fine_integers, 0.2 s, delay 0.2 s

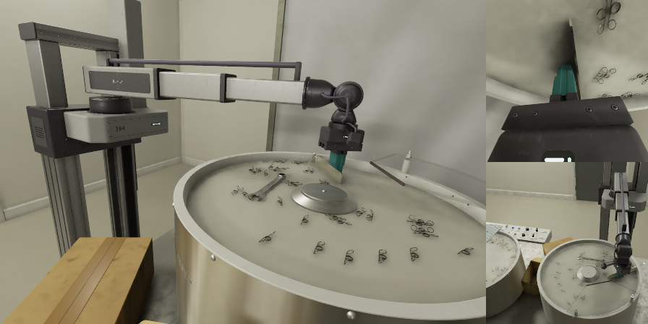R 850 103 270, 0 0 -100, -82 -57 0, 0. Camera 947 -576 463, -47 83 -29, 86 50 5
84975,10342,26995,27792,-14544,23,0

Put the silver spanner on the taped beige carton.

84977,10360,30247,27786,-14561,25,0
